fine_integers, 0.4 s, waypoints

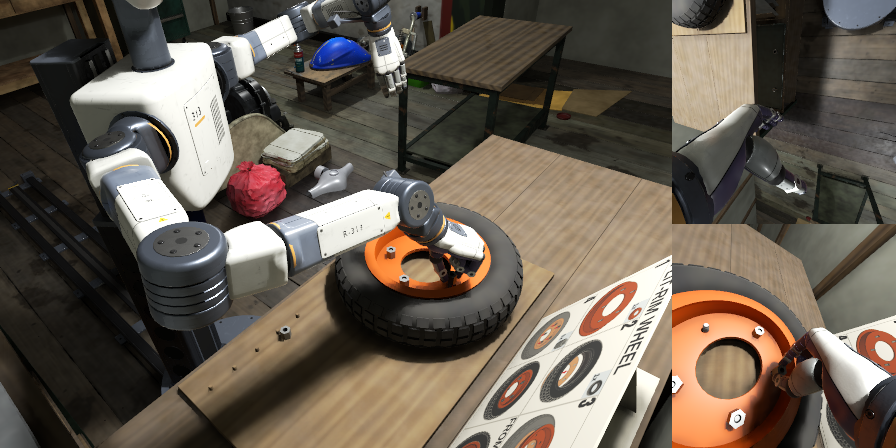R 620 -211 95, 0 0 -100, 92 39 0, 3, tips 16 34 124, 16 58 125, 7 45 63, -10 44 56, -22 42 51. L 460 408 226, 4 73 -69, -27 67 69, 96, tips 15 12 123, 21 -105 124, 4 -106 125, -13 -107 121, -28 -104 103. Base. Camera 543 -835 700, -15 77 -62, 99 14 -7
62043,-21086,9524,-17387,-26105,-4,292,1568,3381,12411,1580,5849,12474,698,4496,6263,-976,4354,5556,-2214,4169,5058,46046,40766,22608,-3478,27397,11746,9600,1485,1194,12275,2114,-10548,12409,368,-10625,12514,-1251,-10706,12123,-2842,-10386,10256,0,0,0

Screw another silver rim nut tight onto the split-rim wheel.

62040,-21128,8740,-17390,-26106,-10,0,1618,4687,11989,1757,4592,12021,693,4499,6257,-982,4362,5552,-2196,4168,5055,46080,40758,22591,-3477,27397,11746,9600,1490,1203,12272,2109,-10567,12402,382,-10558,12507,-1246,-10710,12119,-2844,-10399,10250,12,-13,-1
